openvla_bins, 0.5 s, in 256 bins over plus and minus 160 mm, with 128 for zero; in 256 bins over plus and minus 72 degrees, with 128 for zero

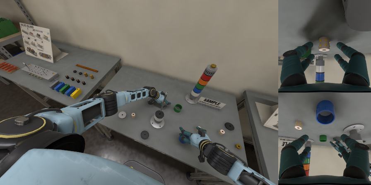R 285 221 588, -1 -7 100, -100 1 -1, 80, tips 18 -48 131, 19 48 131, -19 48 131, -19 -48 131. L 207 63 819, 66 31 69, -27 -75 60, 58, tips 18 38 131, 19 -37 131, -19 -36 131, -19 36 131. Base. Camera 709, 0 -63 -78

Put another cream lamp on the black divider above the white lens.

128 128 128 128 128 128 183 128 128 128 128 128 128 128 128 128 128 128 128 128 128 128 128 128 128 93 128 122 128 128 133 128 128 133 128 128 123 128 128 128 128
